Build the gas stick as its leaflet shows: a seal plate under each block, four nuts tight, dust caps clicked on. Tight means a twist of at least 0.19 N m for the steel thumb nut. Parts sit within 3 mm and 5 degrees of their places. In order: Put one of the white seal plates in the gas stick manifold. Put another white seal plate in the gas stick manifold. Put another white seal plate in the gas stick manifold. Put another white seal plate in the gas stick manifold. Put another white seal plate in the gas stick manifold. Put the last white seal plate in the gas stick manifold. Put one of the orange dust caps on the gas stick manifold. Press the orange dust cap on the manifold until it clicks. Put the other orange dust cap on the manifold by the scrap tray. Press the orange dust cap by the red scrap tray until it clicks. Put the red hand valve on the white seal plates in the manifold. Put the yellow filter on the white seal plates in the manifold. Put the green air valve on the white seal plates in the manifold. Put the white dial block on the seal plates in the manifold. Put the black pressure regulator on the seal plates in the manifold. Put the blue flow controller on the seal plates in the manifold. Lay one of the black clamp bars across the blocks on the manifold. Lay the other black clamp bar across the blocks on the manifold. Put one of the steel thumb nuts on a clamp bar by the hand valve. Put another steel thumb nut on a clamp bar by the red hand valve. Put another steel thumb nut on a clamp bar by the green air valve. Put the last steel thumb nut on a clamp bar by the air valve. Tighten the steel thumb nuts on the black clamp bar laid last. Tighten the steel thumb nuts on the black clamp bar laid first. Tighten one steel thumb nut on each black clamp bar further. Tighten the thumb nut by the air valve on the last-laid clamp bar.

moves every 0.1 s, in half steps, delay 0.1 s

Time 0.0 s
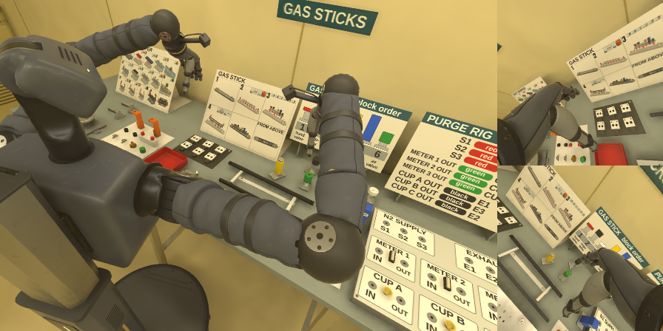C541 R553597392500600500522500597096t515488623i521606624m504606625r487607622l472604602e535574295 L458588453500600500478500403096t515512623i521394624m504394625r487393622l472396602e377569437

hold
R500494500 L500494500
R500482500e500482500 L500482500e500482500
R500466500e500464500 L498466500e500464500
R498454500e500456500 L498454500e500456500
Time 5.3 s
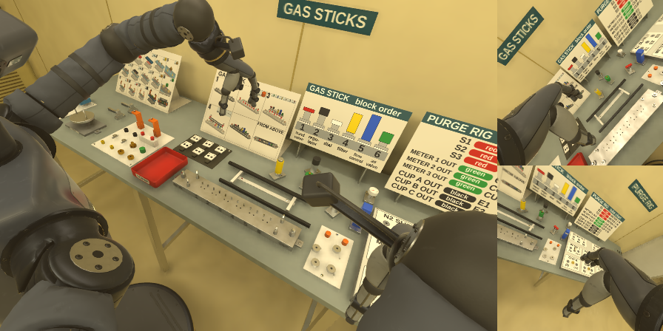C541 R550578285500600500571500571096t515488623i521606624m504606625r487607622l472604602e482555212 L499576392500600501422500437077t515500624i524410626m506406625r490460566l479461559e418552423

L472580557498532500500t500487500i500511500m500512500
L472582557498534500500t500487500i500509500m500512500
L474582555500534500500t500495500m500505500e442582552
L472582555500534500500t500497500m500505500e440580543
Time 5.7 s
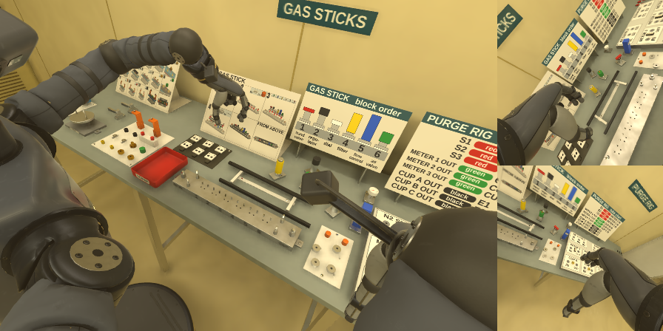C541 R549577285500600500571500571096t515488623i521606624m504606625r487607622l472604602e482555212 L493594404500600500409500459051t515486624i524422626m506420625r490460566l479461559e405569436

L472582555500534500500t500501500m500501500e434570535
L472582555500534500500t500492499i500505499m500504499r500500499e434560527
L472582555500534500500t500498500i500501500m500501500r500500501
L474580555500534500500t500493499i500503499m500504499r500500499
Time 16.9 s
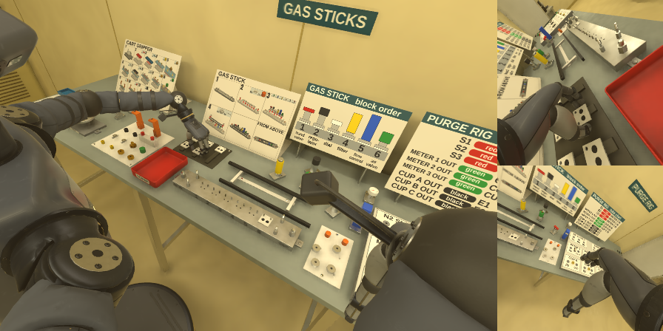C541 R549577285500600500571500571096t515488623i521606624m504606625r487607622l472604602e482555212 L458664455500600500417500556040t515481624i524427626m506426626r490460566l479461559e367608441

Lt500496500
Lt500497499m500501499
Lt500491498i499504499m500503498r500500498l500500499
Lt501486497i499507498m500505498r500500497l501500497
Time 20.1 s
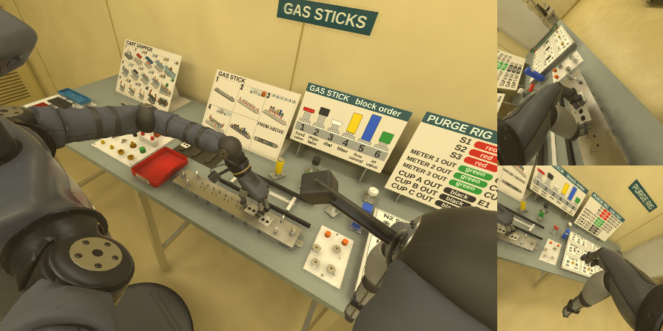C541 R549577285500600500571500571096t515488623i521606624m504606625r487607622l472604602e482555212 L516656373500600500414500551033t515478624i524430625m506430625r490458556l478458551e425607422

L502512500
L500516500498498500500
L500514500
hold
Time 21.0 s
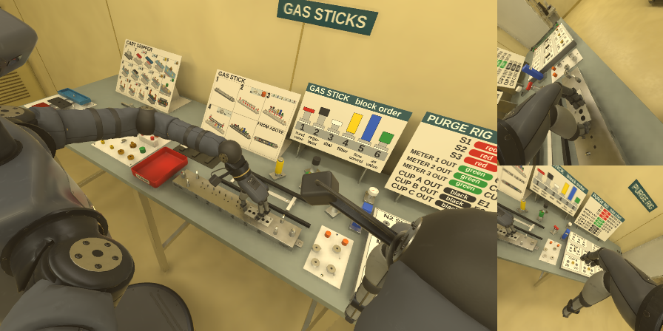C541 R550578285500600500571500571096t515488623i521606624m504606625r487607622l472604602e482555212 L516659373500600500413500550033t515478624i524430625m506430625r490458556l478458551e425609422

Lt500501500i500499500m500499500r500501500
Lt500502500i500498500m500498500r500501500
Lt500503500i500497500m500497500
Li500497500
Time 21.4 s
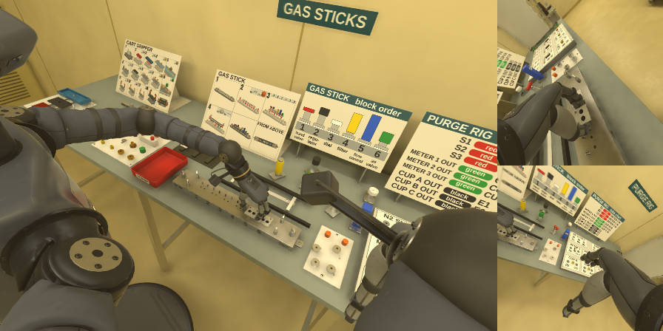C541 R550577285500600500571500571096t515488623i521606624m504606625r487607622l472604602e482555212 L516659373500600499413500550038t515481624i524428625m506427625r490458556l478458551e425609422

Lt500501500i500497500m500498500r500500501l500501501
Lm500498500r500502503
L500496500
L497478503r500500502l501500501
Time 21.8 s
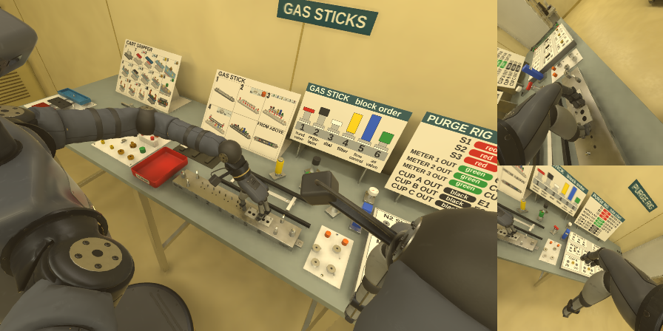C541 R549577285500600500571500571096t515488623i521606624m504606625r487607622l472604602e482555212 L516659373500600499413500550041t515482624i524425625m506425625r490460558l478459552e425609422

L491462510t500502500i500498500m500497500r500500502l501500501
L474468533m500498500r500499504l501501505
L455484559500502500500r500499504l500501504
L440496576r500500504
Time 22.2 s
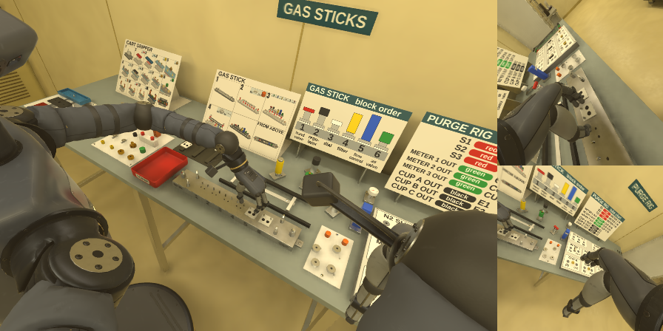C541 R550578285500600500571500571096t515488623i521606624m504606625r487607622l472604602e482555212 L511653380500600500414500551045t515483624i524423625m506423625r490459562l478460556e418607427

L435502581500502500500r500501503l500500502e425500546
L435504581500502502500r500500502e424496541
L437506581500502502500r500500502l501500502e421496536
L437506581
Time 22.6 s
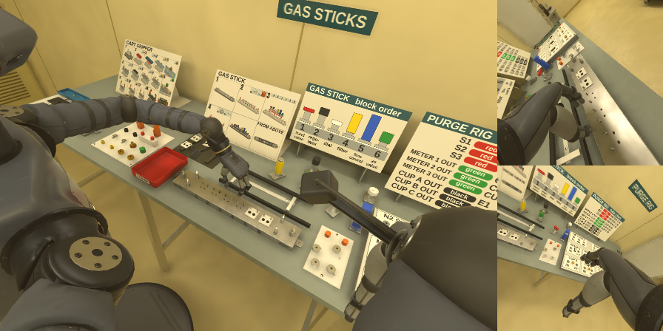C541 R550577285500600500571500571096t515488623i521606624m504606625r487607622l472604602e482555212 L496654398500600500414500552045t515483624i524423625m506423625r490460565l478460558e401606437

L437506581500502500500
L434506583500504500500l500501501
L434506583
L437504581500502502500
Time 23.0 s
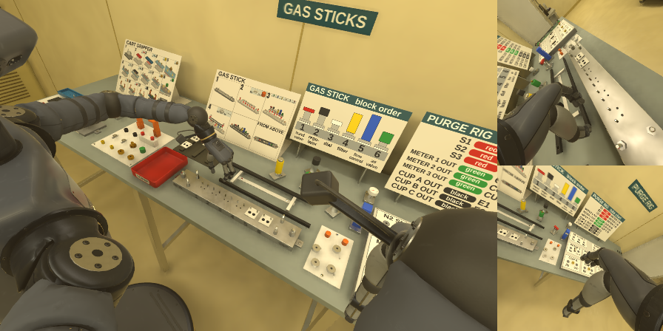C541 R549577285500600500571500571096t515488623i521606624m504606625r487607622l472604602e482555212 L482655416501600500415501553045t515483624i524423625m506423625r490460566l478461559e384607441

L437506581500502502500e438490510
L437506581
L435504581500502500500
L435504581
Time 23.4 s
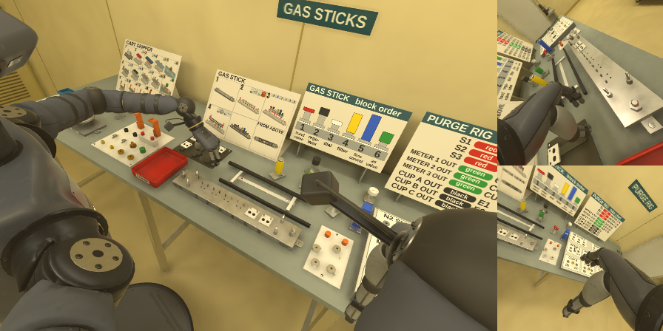C541 R550577285500600500571500571096t515488623i521606624m504606625r487607622l472604602e482555212 L468656433501600500416501555045t515483624i524423625m506423625r490460566l478461559e371605442

L437506581500504502500
L436506583
L437506581e466490498
L437506579502502500500e471488499
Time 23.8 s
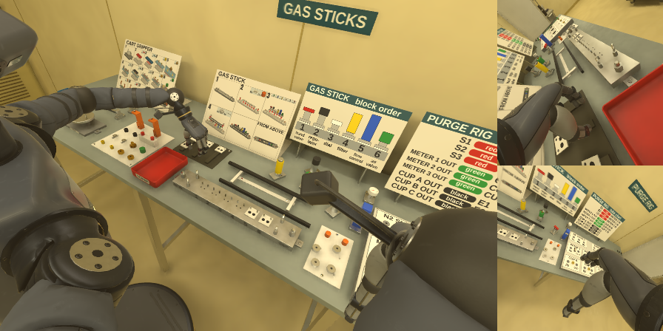C541 R550578285500600500571500571096t515488623i521606624m504606625r487607622l472604602e482555212 L454657451500600499417501556045t515483624i524423625m506423625r490460566l478461559e362604442

L440504576e480492499
L452504560
L467502541
L485502521
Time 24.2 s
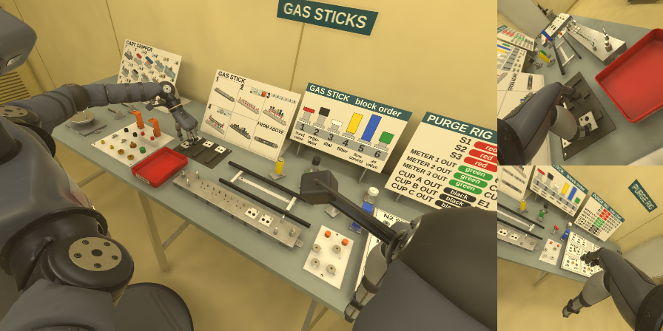C541 R549577285500600500571500571096t515488623i521606624m504606625r487607622l472604602e482554212 L444658464500600500418500557045t515483624i524423625m506423625r490460566l478461559e358603441

L494500507
L500500500500502500500
hold
hold
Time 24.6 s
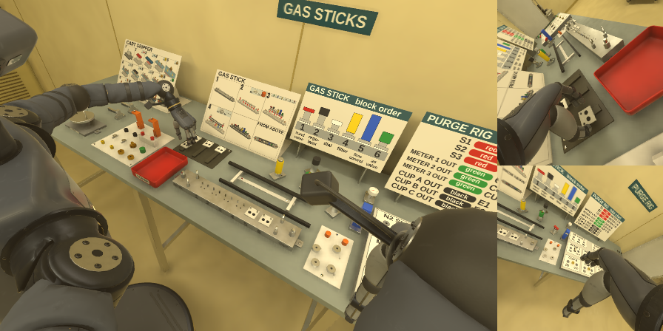C541 R549577285500600500571500571096t515488623i521606624m504606625r487607622l472604602e482555212 L442658465500600500418500558045t515483624i524423625m506423625r490460566l478461559e358604441

L500512498
L500522498
L500526498
L500522498
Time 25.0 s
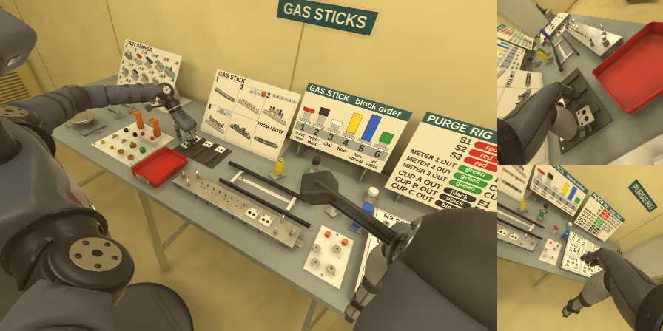C541 R549577285500600500571500571096t515488623i521606624m504606625r487607622l472604602e482555212 L443662465500600500418500558045t515483624i524423625m506423625r490460566l478461559e359605441

L500512498
hold
L500500500
Lt500496500i500504500m500504500
Lt500495500i500505500m500505500
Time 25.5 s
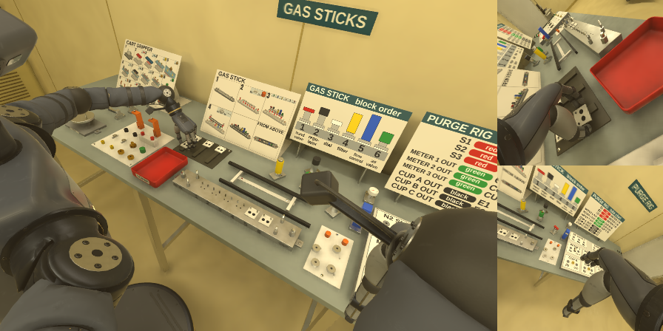C541 R549577285500600500571500571096t515488623i521606624m504606625r487607622l472604602e482555212 L443664465500600500418500558044t515483624i524424625m506424625r490460566l478461559e359606441

Li500505500m500505500
Lt500496500i500505500m500505500
Lt500496500
Li499502499m500501499
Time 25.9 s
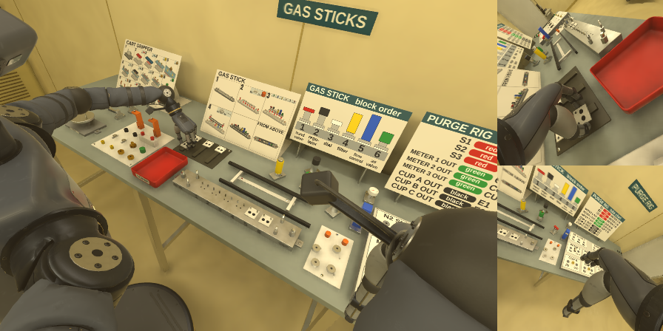C541 R549577285500600500571500571096t515488623i521606624m504606625r487607622l472604602e482555212 L443664465500600500418500558035t515480624i524429626m506429626r490460566l478461559e359606441

Lt501490498i499504499m500503499r500500497l501499498
Lt501485497i499506499m500505498
L500496500t501486497i499506499r500500497l501499497
L503480497t501486497i499509498m500508498r500500497
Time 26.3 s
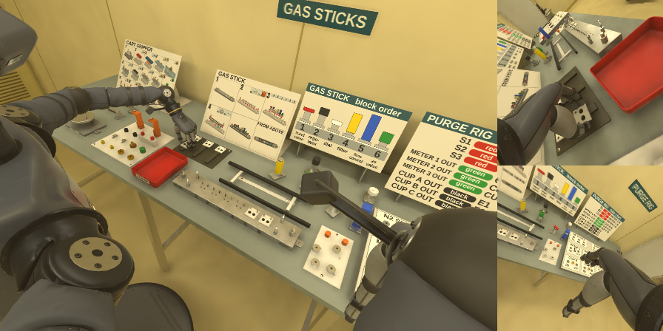C541 R549577285500600500571500571096t515488623i521606624m504606625r487607622l472604602e482555212 L443663465500600500418500558034t515477624i524429625m507429625r490460563l479460557e359606441

L509462488r500500497l500500498
L526464463500498502500r500500497l500500498
L544478437m499507498r500500497l500500498e507488504
L556490421500498500500
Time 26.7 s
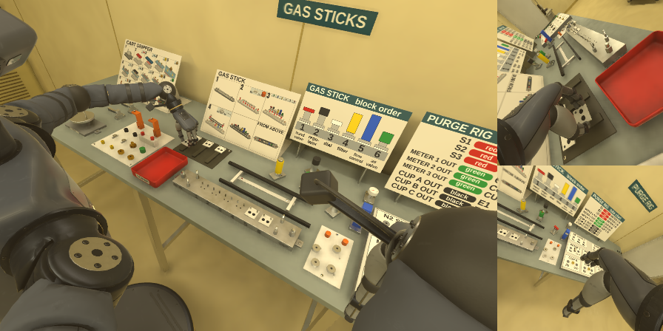C541 R549577285500600500571500571096t515488623i521606624m504606625r487607622l472604602e482554212 L447657459500600500418500557033t515478624i524430625m507429625r490460560l479460555e359604441

L562494416i499508499r500499497l500499498
L560496414500498500500
L560496414
L560494414500498500500r500499499l500499498
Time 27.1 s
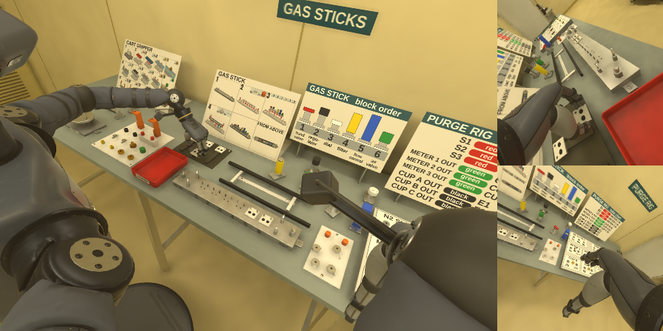C541 R549577285500600500571500571096t515488623i521606624m504606625r487607622l472604602e482555212 L462656439499600500417499556033t515478624i524429626m506429625r490459557l478459553e366605442

L562496414e549502502
L562496414500498498500e551500500
L560494414r499499499e561504496
L560494416498498500500e565504493
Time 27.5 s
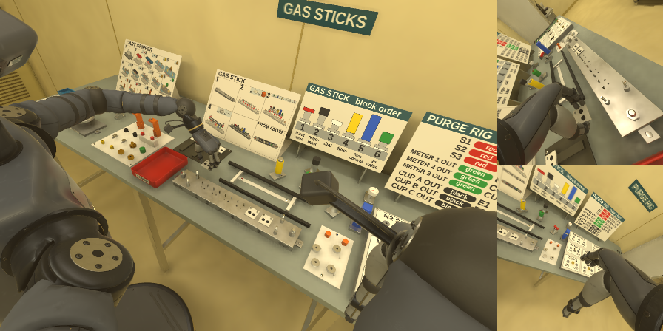C541 R550577285500600500571500571096t515488623i521606624m504606625r487607622l472604602e482555212 L475655420500600500416499555033t515478624i524429626m506429625r490458557l478458551e378605442

L560496416498496500500
L562496416
L560496414
L560494414500498500500
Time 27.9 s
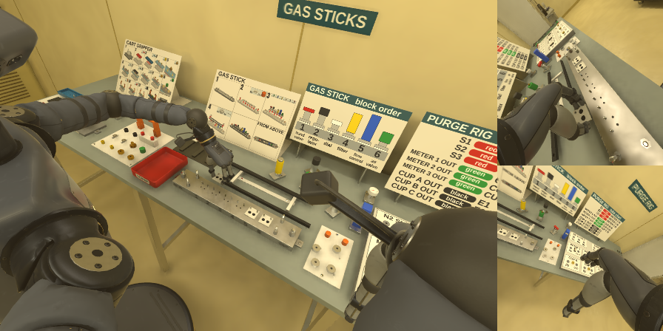C541 R550577285500600500571500571096t515488623i521606624m504606625r487607622l472604602e482555212 L489654401499600500415500553033t515478624i524429626m506429625r490458556l478458551e394607439

L560494416
L559496418500498498500e575498469
L554498423500498498500e572494466
L538508445
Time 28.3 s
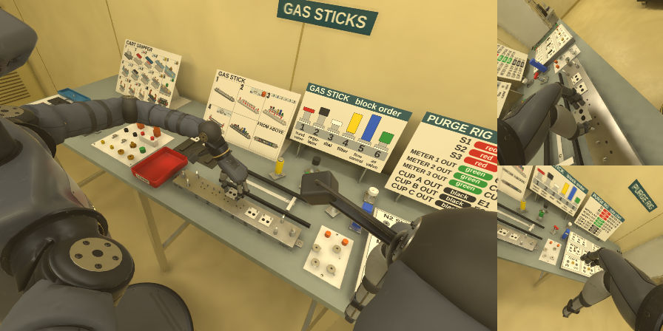C541 R550577285500600500571500571096t515488623i521606624m504606625r487607622l472604602e482555212 L500653385499600500415500552033t515478624i524429626m506429625r490458556l478458551e407607434

L519518472
L506516491
hold
hold
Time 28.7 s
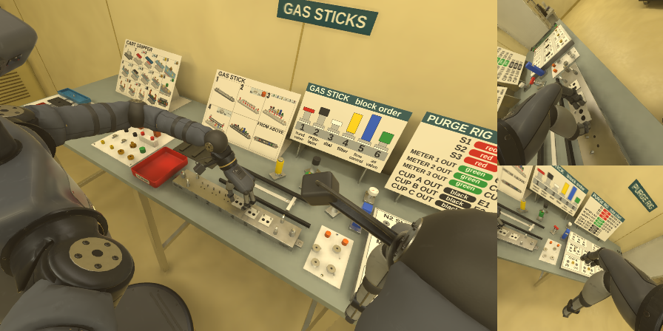C541 R549577285500600500571500571096t515488623i521606624m504606625r487607622l472604602e482554212 L505656380500600500414500552033t515478624i524429626m506429625r490458556l478458551e414608430

hold
L500506500
L502512500500500498500
L502516500
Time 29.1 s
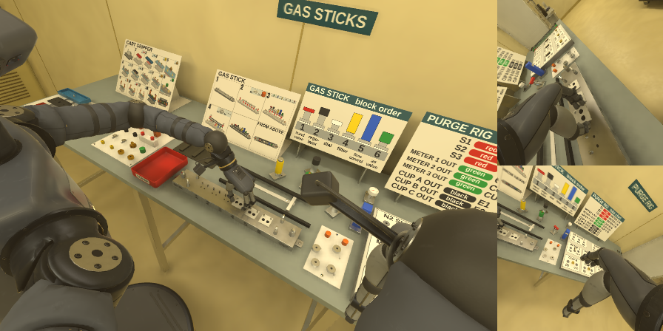C541 R550578285500600500571500571096t515488623i521606624m504606625r487607622l472604602e482554212 L505657380500600500414500552033t515478624i524429626m506429625r490458556l478458551e414609430

L500514500
hold
L500502500
hold
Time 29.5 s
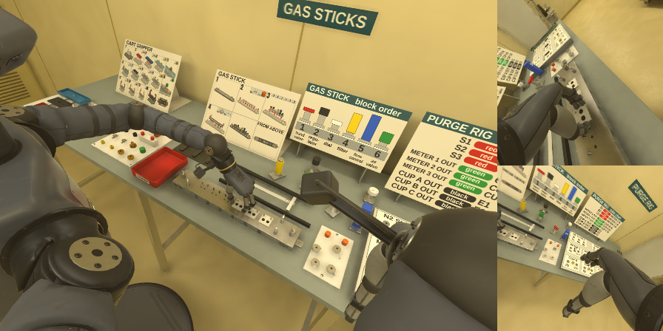C541 R550577285500600500571500571096t515488623i521606624m504606625r487607622l472604602e482554212 L505659380501600500414501552033t515478624i524429626m506429625r490458556l478458551e414610429

hold
Lt500489498i500506499m500505499
Lt500496500i500502500m500502500
Lt500501500i500499500m500499500
Lt500502500i500498500m500498500
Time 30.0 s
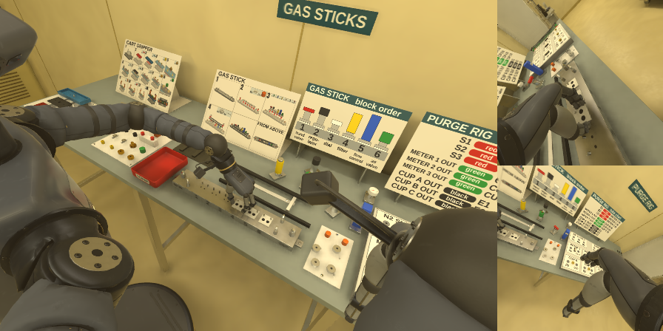C541 R550577285500600500571500571096t515488623i521606624m504606625r487607622l472604602e482554212 L505659380501600500414501552034t515478624i524429626m506429625r490458556l478458551e414610429

Lt500503500i500496500m500497500
Lt500503500i500496500m500496500
Li500496500m500497500r500500501l500500501
Lr500501502l500501502
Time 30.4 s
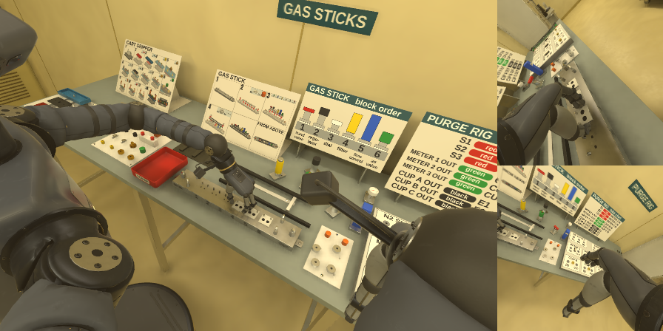C541 R549577285500600500571500571096t515488623i521606624m504606625r487607622l472604602e482554212 L505659380501600500414501552041t515482625i524425626m506426625r490458556l478458551e414610429

hold
Lr500500502
L500498502r500500501
L499480504i499498500
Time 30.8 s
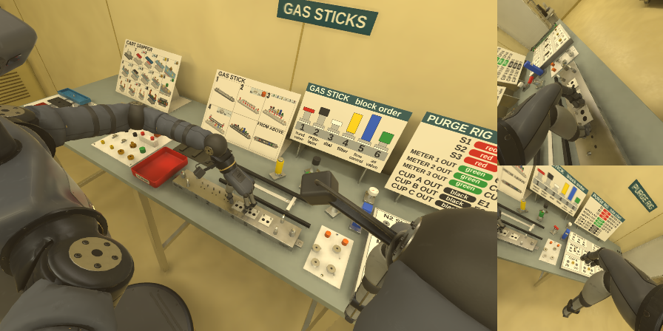C541 R549577285500600500571500571096t515488623i521606624m504606625r487607622l472604602e482554212 L505659380501600500414501552043t515483625i524424626m506425625r490458559l478459553e414610429

L497462512t500501500i499498500m500498500r500501502l501500501
L488468540r500500503l501501504
L478486573r500500504l500500503
L473498594i501500500r500499503l500500503
